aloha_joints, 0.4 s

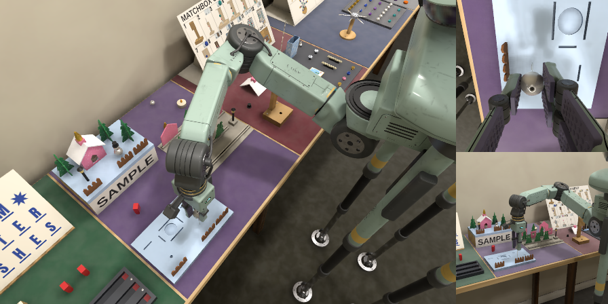R joints 11 106 -83 114 -73 89 26, 518 328 95, 0 0 -100, 98 -21 0, 23. Torso joints 613. Base. Camera 305 590 827, 25 -52 -82, -90 -44 0
[0.187, 1.854, -1.457, 1.983, -1.266, 1.561, 0.449, 0.19, 0.613, 0.000, 0.000, 0.000]

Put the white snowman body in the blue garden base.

[0.187, 1.844, -1.473, 1.991, -1.282, 1.549, 0.452, 0.00, 0.613, 0.000, 0.000, 0.000]
